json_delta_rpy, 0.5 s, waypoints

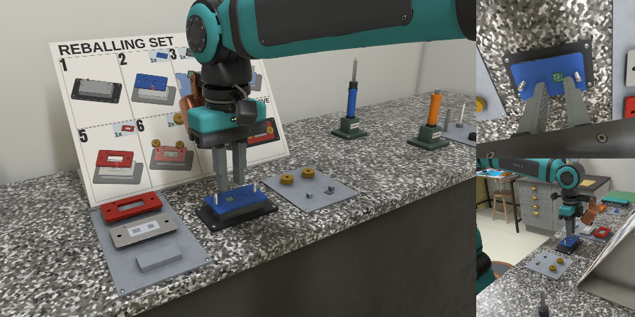R 594 242 966, 0 0 -100, -33 95 0, 20. Camera 81 338 1228, 90 -19 -40, -22 -97 -3

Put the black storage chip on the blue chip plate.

{"arm": {"position": {"x": 2.1, "y": -76.8, "z": 5.6}, "rotation": {"roll": 0.1, "pitch": 0.1, "yaw": 35.1}}}
